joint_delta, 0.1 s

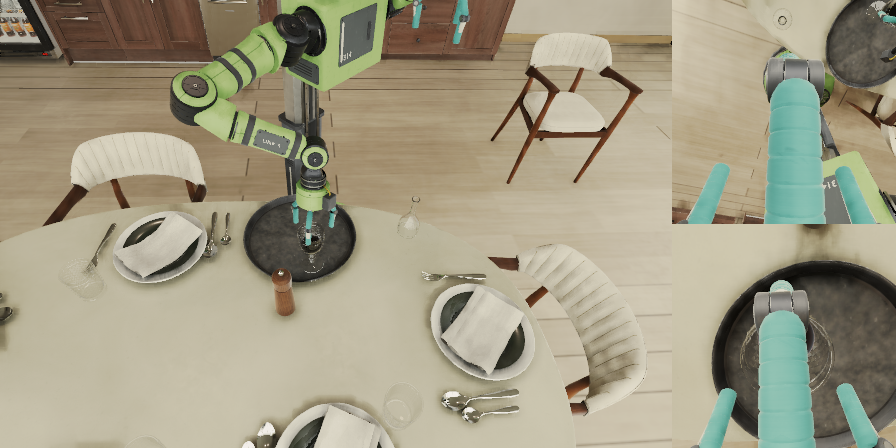R joints 59 88 -89 128 56 -69 74, 332 -402 156, 13 -18 -97, -43 -89 11, 100. L joints 127 -6 -78 55 118 -115 71, 408 -70 602, 0 0 -100, 0 -100 0, 102. Torso joints 810. Camera 786 -855 937, -41 50 -76, 75 67 4

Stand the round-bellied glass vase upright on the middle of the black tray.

R539468548537560408522495 L499499499496499499496500
